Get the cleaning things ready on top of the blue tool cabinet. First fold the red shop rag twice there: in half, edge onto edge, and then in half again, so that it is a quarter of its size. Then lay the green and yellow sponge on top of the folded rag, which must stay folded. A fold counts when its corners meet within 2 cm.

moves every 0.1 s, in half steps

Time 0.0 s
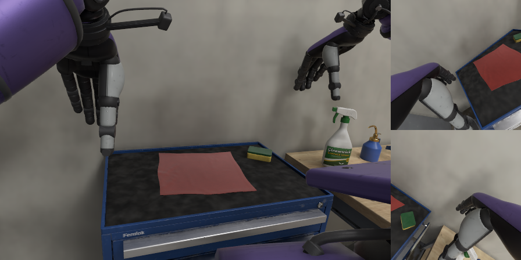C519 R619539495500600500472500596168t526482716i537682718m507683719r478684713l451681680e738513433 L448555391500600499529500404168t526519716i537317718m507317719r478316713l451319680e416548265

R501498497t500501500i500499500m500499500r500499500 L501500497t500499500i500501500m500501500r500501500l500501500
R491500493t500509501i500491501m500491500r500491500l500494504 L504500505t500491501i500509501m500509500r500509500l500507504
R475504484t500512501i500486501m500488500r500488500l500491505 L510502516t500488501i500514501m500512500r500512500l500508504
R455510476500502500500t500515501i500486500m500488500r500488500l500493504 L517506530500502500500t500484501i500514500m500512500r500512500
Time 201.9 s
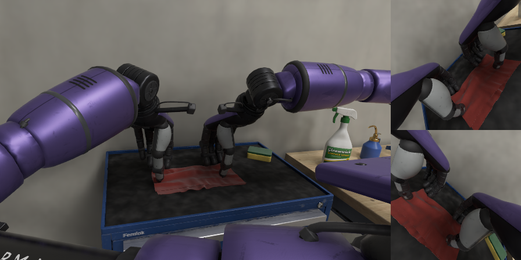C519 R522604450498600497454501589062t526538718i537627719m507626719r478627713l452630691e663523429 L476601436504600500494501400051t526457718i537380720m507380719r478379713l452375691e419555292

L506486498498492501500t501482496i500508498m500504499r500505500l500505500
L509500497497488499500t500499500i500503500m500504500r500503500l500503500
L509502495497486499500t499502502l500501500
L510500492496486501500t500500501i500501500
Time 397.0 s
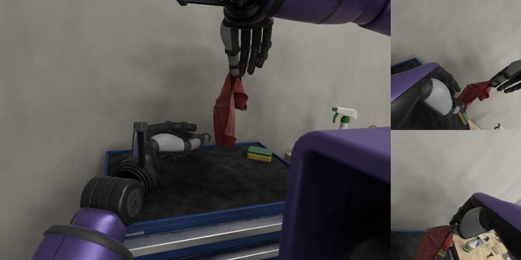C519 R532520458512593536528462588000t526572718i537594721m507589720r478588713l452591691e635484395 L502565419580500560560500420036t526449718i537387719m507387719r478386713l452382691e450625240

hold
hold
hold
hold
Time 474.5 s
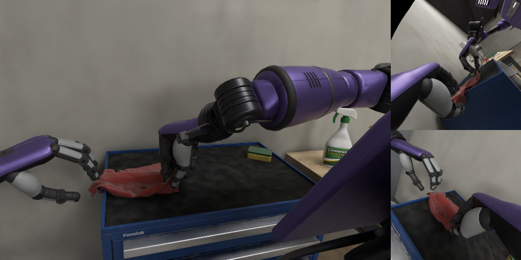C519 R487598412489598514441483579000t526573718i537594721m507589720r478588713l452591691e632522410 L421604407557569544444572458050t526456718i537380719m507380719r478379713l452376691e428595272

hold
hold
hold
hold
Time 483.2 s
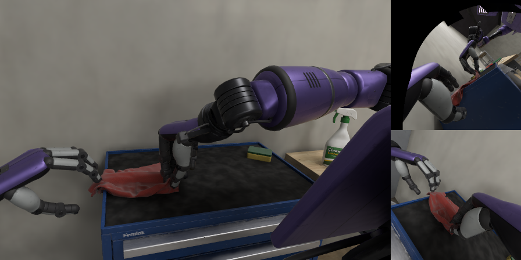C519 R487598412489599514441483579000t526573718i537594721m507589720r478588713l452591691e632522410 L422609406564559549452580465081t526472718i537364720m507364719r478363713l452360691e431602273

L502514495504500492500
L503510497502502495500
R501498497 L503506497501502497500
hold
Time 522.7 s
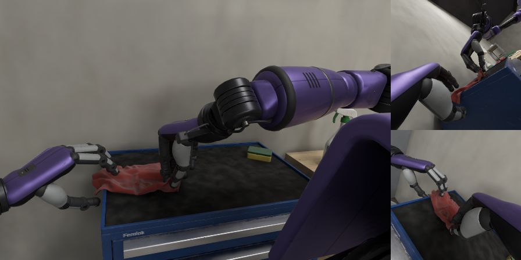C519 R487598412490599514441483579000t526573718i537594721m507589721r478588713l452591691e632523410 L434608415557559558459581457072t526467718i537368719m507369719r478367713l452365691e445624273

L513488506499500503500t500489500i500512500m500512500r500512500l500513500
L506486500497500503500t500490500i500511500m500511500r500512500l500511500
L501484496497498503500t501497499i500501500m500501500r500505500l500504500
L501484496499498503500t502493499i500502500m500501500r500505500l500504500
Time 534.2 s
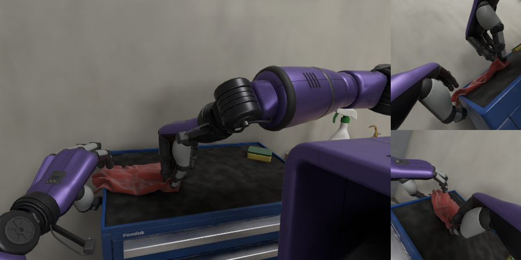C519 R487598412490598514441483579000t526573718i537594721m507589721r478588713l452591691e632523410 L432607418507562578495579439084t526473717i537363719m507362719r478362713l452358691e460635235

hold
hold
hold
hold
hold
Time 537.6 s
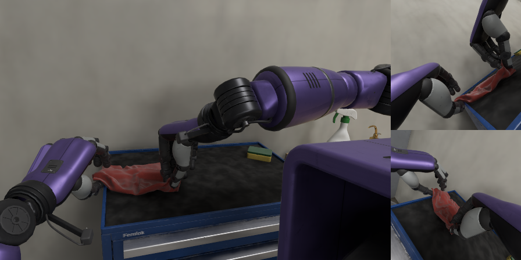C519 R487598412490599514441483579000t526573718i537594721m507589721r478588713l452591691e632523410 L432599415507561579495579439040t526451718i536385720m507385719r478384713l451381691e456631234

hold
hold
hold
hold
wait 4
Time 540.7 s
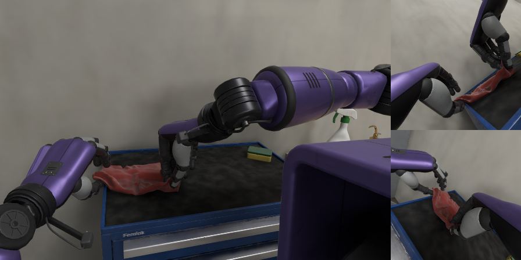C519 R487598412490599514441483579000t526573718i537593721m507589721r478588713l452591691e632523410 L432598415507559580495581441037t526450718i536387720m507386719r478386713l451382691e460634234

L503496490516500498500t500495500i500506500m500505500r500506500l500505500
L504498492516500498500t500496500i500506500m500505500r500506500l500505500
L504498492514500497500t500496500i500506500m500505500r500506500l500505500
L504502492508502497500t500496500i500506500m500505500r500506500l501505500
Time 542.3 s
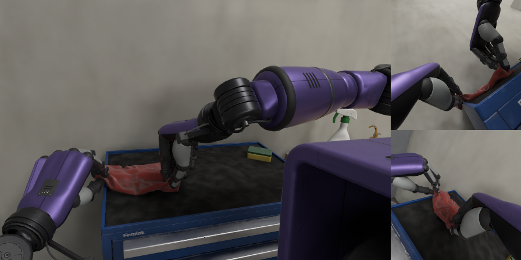C519 R487598412490599514441483579000t526573718i537593721m507589721r478588713l452591691e632523410 L433599412508547588496588454000t527433719i537409720m507411719r478412713l452408691e474647237

Lt502473491i498515495m500504497
Lt502470490i498517494
hold
hold
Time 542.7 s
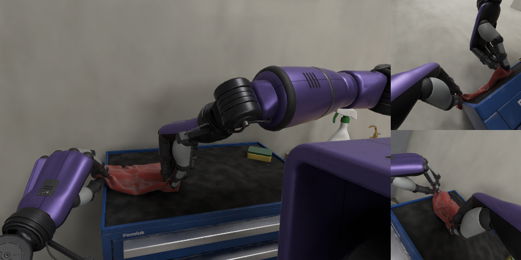C519 R487598412490599514441483579000t526573718i537593721m507589720r478588713l452591691e632523410 L433599412508547588496588453000t526430718i537407721m507411718r478412713l452408691e474647237

Lm500504498
hold
hold
hold
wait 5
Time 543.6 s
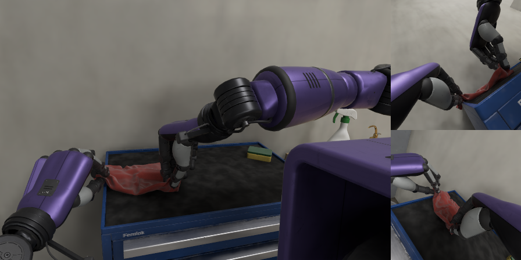C519 R487598412490599514441483579000t526573718i537593721m507589721r478588713l452591691e632523410 L433599412508547588496588453000t526430718i537407721m507411718r478412713l452408691e474647237

hold
hold
hold
hold
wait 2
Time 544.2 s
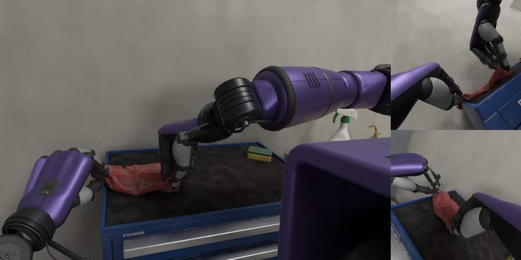C519 R487598412490599514441483579000t526573718i537593721m507589721r478588713l452591691e632523410 L433599412508547588496588453000t526430718i537407721m507411718r478412713l452408691e474647237

hold
hold
hold
hold
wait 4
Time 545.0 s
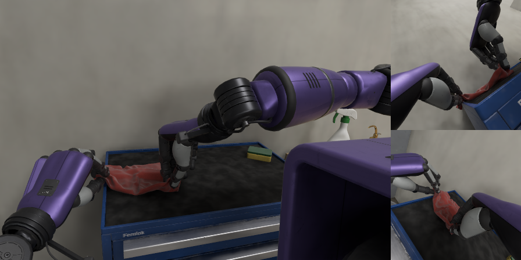C519 R487598412490599514441483579000t526573718i537593721m507589721r478588713l452591691e632523410 L433599412508547588496588453000t526430718i537407721m507411718r478412713l452408691e474647237

hold
hold
hold
hold
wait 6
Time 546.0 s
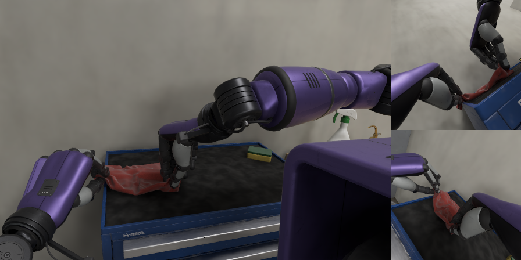C519 R487598412490599514441483579000t526573718i537593721m507589721r478588713l452591691e632523410 L433599412508547588496588453000t526430718i537407721m507411718r478412713l452408691e474647237

hold
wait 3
R501490497503500501500 L501486497
R502480499 L503472497498500501500
R504468501503500501500 L504452499490500502500e439456503
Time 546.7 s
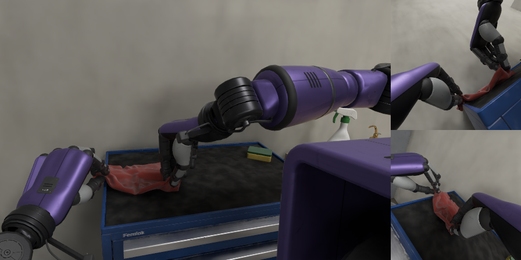C519 R487597412489598515441482579000t526573718i537593721m507589721r478588713l452591691e632522410 L433597412508547588496588453000t526430718i537407721m507411718r478412713l452408691e473645237

R505458502503502501500 L504440501481498501500e409428497
R508454504503504503500 L505434502475496503500e395414504
R509456507505506502500 L507440502470496505500e392404512
R511458513505506502500 L506442504470496505500
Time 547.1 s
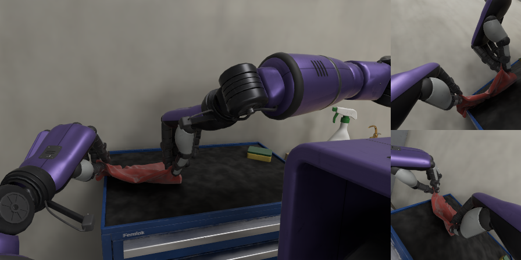C519 R488588414487598518444478580000t526573718i537593721m507589720r478588713l452591691e634517410 L434586413507563578496578437000t526430718i537407721m507411718r478412713l452408691e453628235

R510458516505508502500 L506446506470494505500
R512462517505508502500 L505452507470494505500
R515464518505506502500 L505460507472496504500
R512468517503504501500 L504470505477496502500
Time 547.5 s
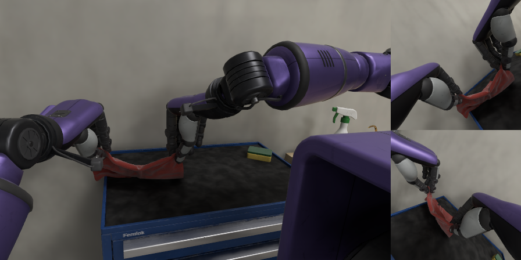C519 R490580418486596522449474582000t526573718i537593721m507589720r478588713l452591691e636512410 L435578414504580560497560420000t526430718i537407721m507411718r478412713l452408691e434604240

R511476513503504501500 L503480503482496502500
R508484510502504499500 L503488501488498502500
R506488504 L499492498494498502500
R503492503502502499500 L501496496
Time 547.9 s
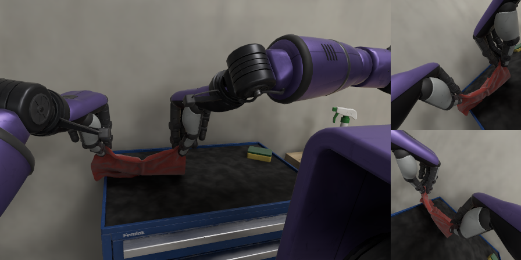C519 R492576421486596523451473583000t526573718i537593721m507589720r478588713l452591691e637510410 L435576415501587549498549413000t526430718i537407721m507411718r478412713l452408691e426589243

L502498495503500501500
hold
L501498497
hold
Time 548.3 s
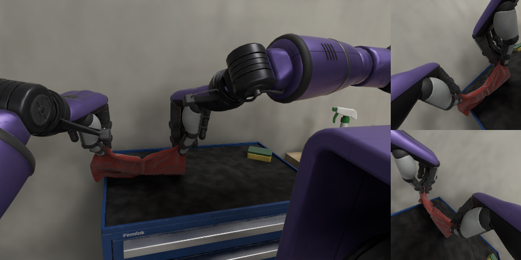C519 R492576422486596524451472583000t526573718i537593721m507589720r478588713l452591691e637510410 L435576415501587550498550414000t526430718i537407721m507411718r478412713l452408691e426590242

hold
hold
hold
hold
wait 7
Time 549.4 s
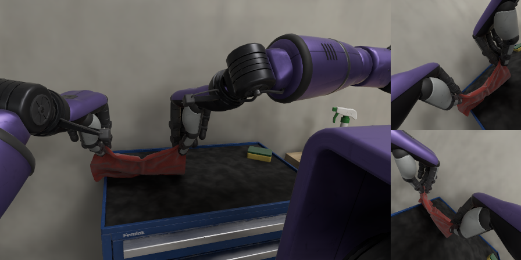C519 R492576421486596524451472583000t526573718i537593721m507589720r478588713l452591691e637510410 L435576415501586550498550414000t526430718i537407721m507411718r478412713l452408691e426590242

hold
hold
hold
hold
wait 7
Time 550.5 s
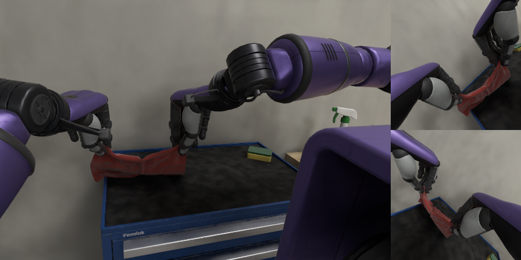C519 R492576421486596524451472583000t526573718i537593721m507589720r478588713l452591691e637510410 L435576415501587550498550414000t526430718i537407721m507411718r478412713l452408691e426590242

hold
hold
hold
hold
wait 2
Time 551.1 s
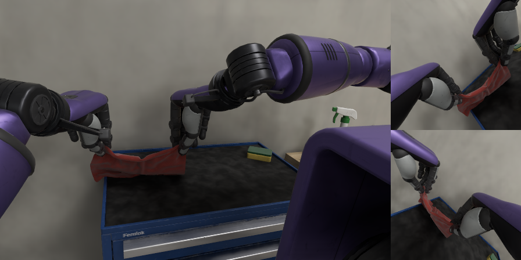C519 R492576421486596524451472583000t526573718i537593721m507589720r478588713l452591691e637510410 L435576415501587550498550414000t526430718i537407721m507411718r478412713l452408691e426590242

hold
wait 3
R501494497 L503494497
R500476500 L503474497496498499500
R501454502 L502450493491498499500
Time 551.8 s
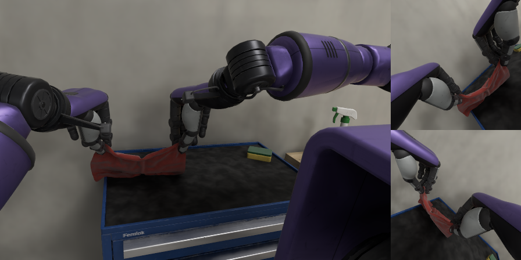C519 R492573422486596524451472583000t526573718i537593721m507589720r478588713l452591691e637509410 L435573415501588548499548412000t526430718i537407721m507411718r478412713l452408691e425587243

R503444501 L500438489491496499500
R502444499498498501500e503498501 L501440485492496501500e474416522
R500448500e503500503 L498446484492496501500
R499454503500498500500e500498500 L496450484494496500500
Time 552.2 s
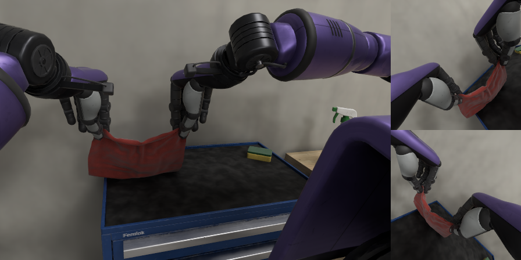C519 R492561423486596523450473583000t526573718i537593721m507589720r478588713l452591691e638504408 L435561413500592540502540408000t526430718i537407721m507411718r478412713l452408691e420569245

R501460497 L498458482494496500500e488456526
R501462496e501488496 L498462482496496499500e493490539
R501466497500500500500e504478492 L496466484497498499500e494504547
R502466499e503474490 L500466487497498499500e495514557
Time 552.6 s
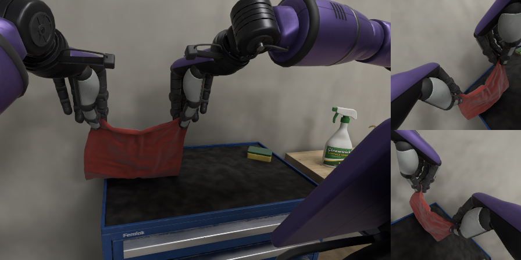C519 R492554423487597522450474582000t526573718i537593721m507589720r478588713l452591691e638498406 L434554410499593536504536407000t526430718i537407721m507411718r478412713l452408691e418560248

R501464497e502484495 L502464489496498501500e494526572
R504452492501498502500 L506454481496496501500e499540585
R506440483500496500500e505478492 L507442468494496500500e501536596
R507430474500496500500e510454479 L508432457491494499500e499508584
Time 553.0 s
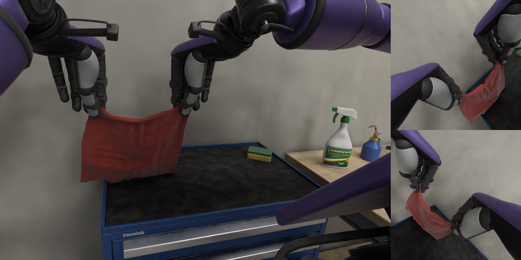C519 R492544421486597522448474582000t526573718i537593721m507589720r478588713l452591691e640491403 L435543406498595532507532405000t526430718i537407721m507411718r478412713l452408691e417563258

R511426455500496500500e508452476 L510428441491494499500e495484563
R515430443500496500500e509452473 L514434433491496499500e497476546
R514446446499496498500e510456475 L514448439492496501500
R510460456e504472482 L510464452492496501500
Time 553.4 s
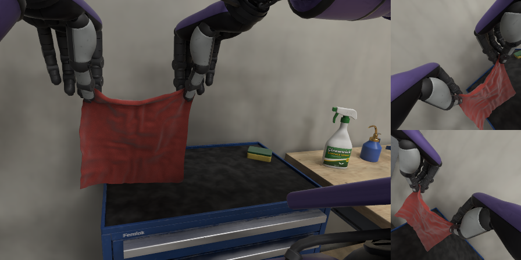C519 R495531410486597521446475580000t526573718i537593721m507589720r478588713l452591691e643477396 L438530394497596527511527404000t526430718i537407721m507411718r478412713l452408691e416556261

R508474469497498499500 L506476464
R507484478 L503486473495500498500
R504490488 L501494485
L502498493
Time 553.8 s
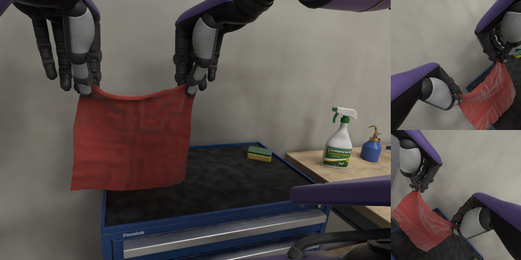C519 R495528407486597520445475580000t526573718i537593721m507589720r478588713l452591691e644473394 L439528389497597524512525404000t526430718i537407721m507411718r478412713l452408691e416554261

hold
hold
hold
hold
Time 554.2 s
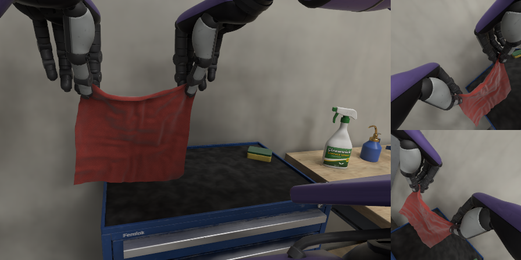C519 R495528407486597520445476580000t526573718i537593721m507589720r478588713l452591691e644474394 L439528389498597524512524404000t526430718i537407721m507411718r478412713l452408691e416554262

L498498494
hold
R501496497
hold
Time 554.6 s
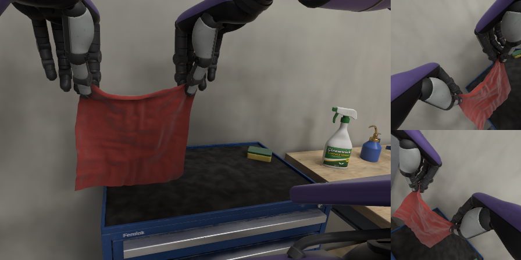C519 R495528407486597520445476580000t526573718i537593721m507589720r478588713l452591691e644474394 L438528389498597524512524404000t526430718i537407721m507411718r478412713l452408691e416554262

hold
hold
hold
hold
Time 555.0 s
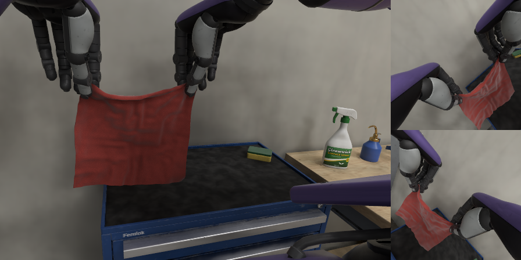C519 R495528407486597520445476580000t526573718i537593721m507589720r478588713l452591691e644473394 L438528389497597524512524404000t526430718i537407721m507411718r478412713l452408691e416554262

hold
hold
hold
hold
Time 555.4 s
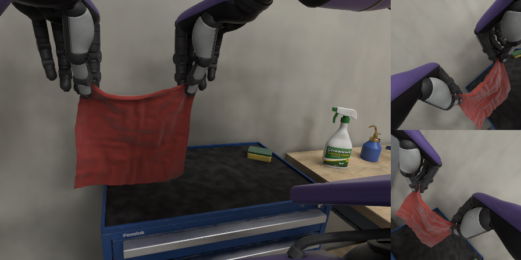C519 R495528407486597520445476580000t526573718i537593721m507589721r478588713l452591691e644473394 L438528389497597524512524404000t526430718i537407721m507411718r478412713l452408691e416554262

hold
hold
hold
hold
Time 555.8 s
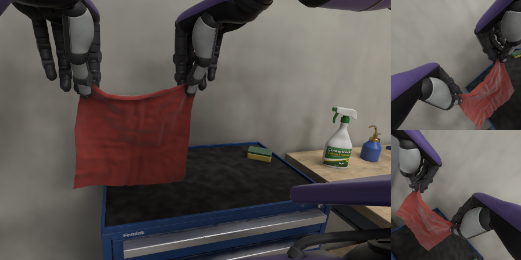C519 R495528407486597520445476580000t526573718i537593721m507589720r478588713l452591691e644473394 L438528389497597524512524404000t526430718i537407721m507411718r478412713l452408691e416554262

hold
hold
hold
hold
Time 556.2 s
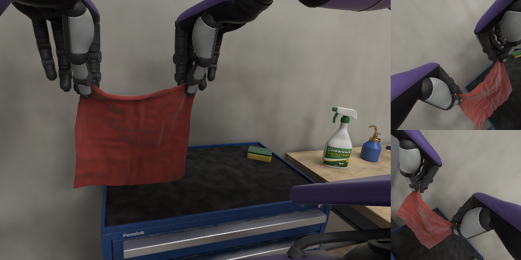C519 R495528407486597520445476580000t526573718i537593721m507589720r478588713l452591691e644473394 L438528389497597524512524404000t526430718i537407721m507411718r478412713l452408691e416554262

hold
hold
hold
hold
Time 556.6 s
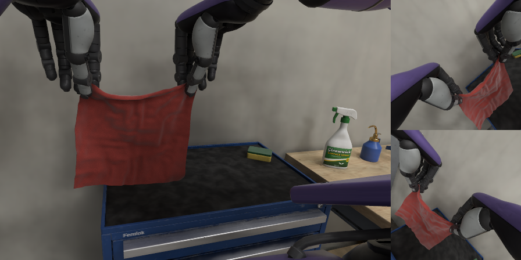C519 R495528407486597520445476580000t526573718i537593721m507589720r478588713l452591691e644473394 L438528389497597524512524404000t526430718i537407721m507411718r478412713l452408691e416554262

hold
hold
hold
hold
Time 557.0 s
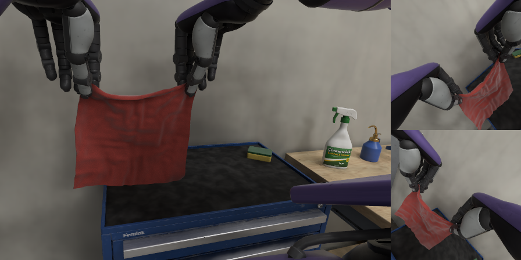C519 R495528407486597520445476580000t526573718i537593721m507589720r478588713l452591691e644473394 L438528389497597524512524404000t526430718i537407721m507411718r478412713l452408691e416554262

hold
hold
hold
hold
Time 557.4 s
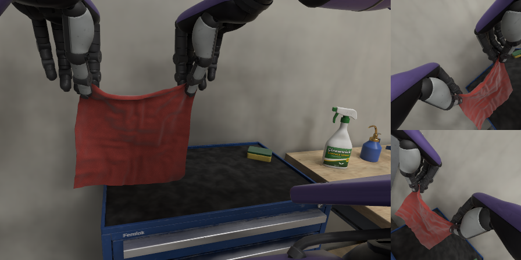C519 R495528407486597520445476580000t526573718i537593721m507589720r478588713l452591691e644473394 L438528389497597524512524404000t526430718i537407721m507411718r478412713l452408691e416554262

hold
hold
hold
hold
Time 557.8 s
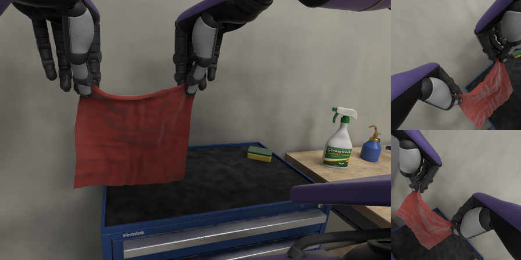C519 R495528407486597520445476580000t526573718i537593721m507589720r478588713l452591691e644473394 L438528389497597524512524404000t526430718i537407721m507411718r478412713l452408691e416554262

hold
hold
hold
hold
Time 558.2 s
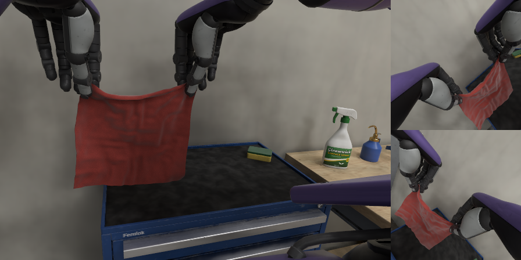C519 R495528407486597520445476580000t526573718i537593721m507589720r478588713l452591691e644473394 L438528389497597524512524404000t526430718i537407721m507411718r478412713l452408691e416554262

R509500495 L506500494
R517502494 L512502491
R524504491500502500500 L519504489
R528504490 L523506487500498500500
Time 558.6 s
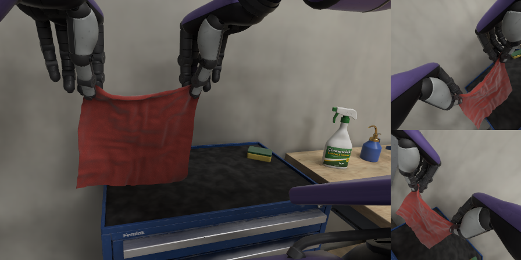C519 R499529406486597520446475580000t526573718i537593721m507589720r478588713l452591691e646473395 L442529388497597524512524404000t526430718i537407721m507411718r478412713l452408691e416554260

R528506490500502500500 L523508487
R526506490499504498500 L521506488
R524506491 L519506489500500500500
R518502491 L513504489
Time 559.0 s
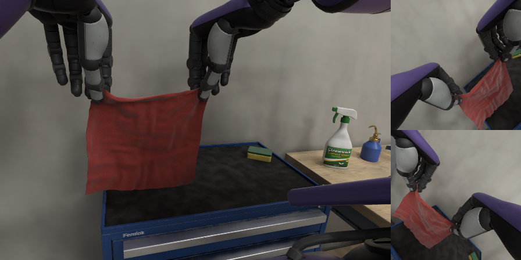C519 R504530405486597521447475581000t526573718i537593721m507589720r478588713l452591691e650471397 L446530387496597524513525404000t526430718i537407721m507411718r478412713l452408691e416553258

R514500493 L509502490
R511500496499502498500 L506502494499500498500
hold
R502500495499500498500
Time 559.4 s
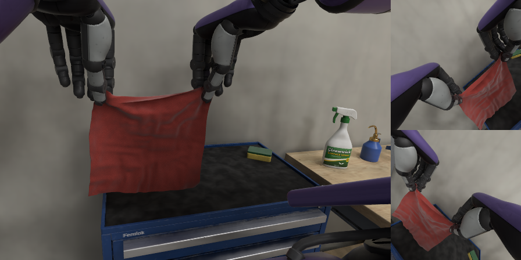C519 R506531404486597521448475582000t526573718i537593721m507589720r478588713l452591691e651471397 L447531386497597524513524404000t526430718i537407721m507411718r478412713l452408691e416553258

R501498496
hold
hold
hold
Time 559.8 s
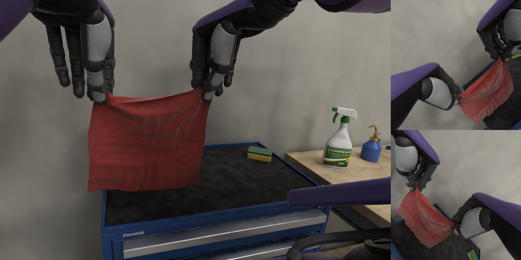C519 R506531404487597520448476582000t526573718i537593721m507589720r478588713l452591691e651471397 L447531386497597524513524404000t526430718i537407721m507411718r478412713l452408691e416553258

hold
hold
hold
hold
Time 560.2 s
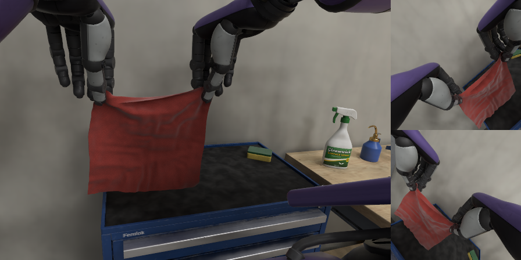C519 R506531404487597520448476582000t526573718i537593721m507589720r478588713l452591691e651471397 L447531386497597524513524404000t526430718i537407721m507411718r478412713l452408691e416553258

R501508502 L499510498
R498520507 L499522504
R495530515 L497530514
R493532526 L492534524
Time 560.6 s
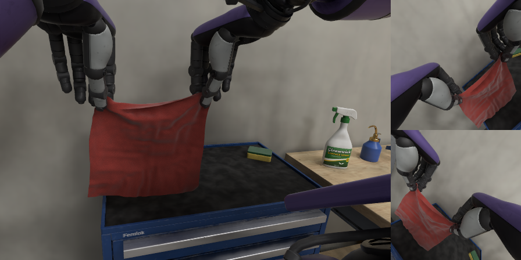C519 R505535407487597520447476582000t526573718i537593721m507589720r478588713l452591691e650473398 L446535389497597524513524404000t526430718i537407721m507411718r478412713l452408691e416554256

R488534538 L488534536
R486534548 L485534546
R484536555 L481538554
R483538559 L480540556
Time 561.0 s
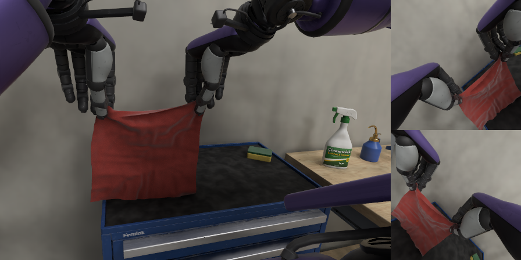C519 R502544418488597520447477582000t526573718i537593721m507589720r478588713l452591691e649478402 L443544400498597523513523404000t526430718i537407721m507411718r478412713l452408691e417559263

R483542557 L483544557
R483546557 L482546556
R481550554 L481550552
R481548547e486572533 L481550547
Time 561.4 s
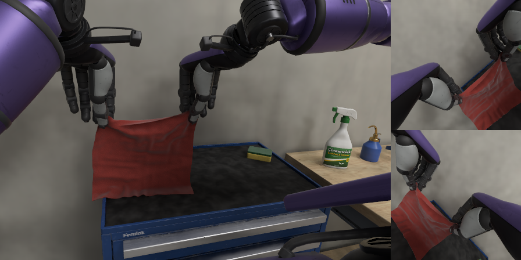C519 R498554430488597519447477582000t526573718i537593721m507589720r478588713l452591691e647486405 L439554412498597522513522403000t526430718i537407721m507411718r478412713l452408691e418565270

R486540537e485580535 L486542537
R493530526e489564528 L490528525
R498514511e494540517 L495512510
hold
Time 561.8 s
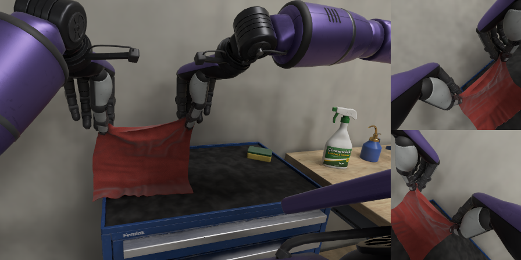C519 R496560435487597520447477582000t526573718i537593721m507589720r478588713l452591691e645496410 L437560418498597523513523404000t526430718i537407721m507411718r478412713l452408691e418569272

R501496496
hold
L501500497
hold
